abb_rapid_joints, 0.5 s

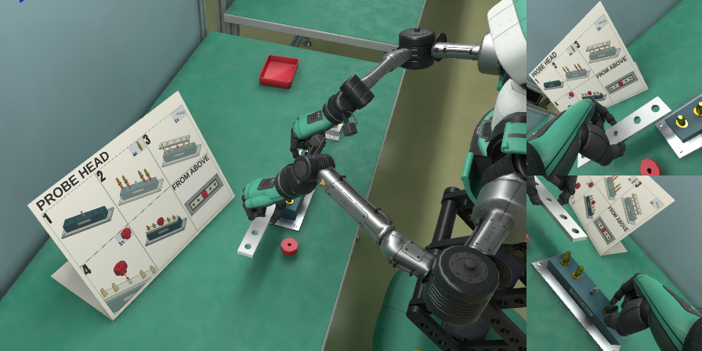R joints 83 15 -77 99 -137 82 -119, 505 98 68, 0 0 -100, 94 34 0, 8, tips 15 31 125, 15 64 125, 6 44 74, -10 40 66, -21 39 60. L joints 125 83 -114 116 69 -61 42, 513 350 109, 0 0 -100, -100 -7 0, 17, tips 15 -24 124, 16 -67 125, 7 -45 63, -10 -43 56, -22 -42 51. Torso joints 219. Base. Camera 203 1074 1036, 28 -64 -71, -92 -40 0
T_ROB_R: MoveAbsJ [82.8,14.7,-77.5,99.2,-136.5,82.0,-119.4], vmax, fine, tool0;
T_ROB_R: g_MoveTo 8.1;
T_ROB_R: Set_thumb [15.3,30.8,124.7];
T_ROB_R: Set_index [15.4,64.2,125.3];
T_ROB_R: Set_middle [6.3,43.7,74.2];
T_ROB_R: Set_ring [-9.7,40.2,66.1];
T_ROB_R: Set_little [-21.4,38.9,59.7];
T_ROB_L: MoveAbsJ [125.1,83.2,-114.4,116.3,69.1,-61.1,42.4], vmax, fine, tool0;
T_ROB_L: g_MoveTo 16.9;
T_ROB_L: Set_thumb [15.2,-24.1,124.2];
T_ROB_L: Set_index [16.2,-67.2,125.1];
T_ROB_L: Set_middle [6.7,-44.9,63.1];
T_ROB_L: Set_ring [-10.4,-42.6,55.7];
T_ROB_L: Set_little [-22.0,-42.0,51.0];
Set_torso [219.0];
Set_base [0.0,0.0,0.0];

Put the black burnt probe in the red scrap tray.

T_ROB_R: g_MoveTo 0.0;
T_ROB_R: Set_thumb [15.1,34.7,123.9];
T_ROB_R: Set_index [16.5,55.7,125.4];
T_ROB_R: Set_middle [6.2,43.7,74.2];
T_ROB_R: Set_little [-21.2,38.9,59.8];
T_ROB_L: g_MoveTo 1.3;
T_ROB_L: Set_thumb [17.9,-45.2,118.1];
T_ROB_L: Set_index [17.9,-47.5,119.0];
T_ROB_L: Set_ring [-10.6,-42.8,55.3];
T_ROB_L: Set_little [-21.6,-42.0,51.2];
Set_base [0.2,0.1,0.0];
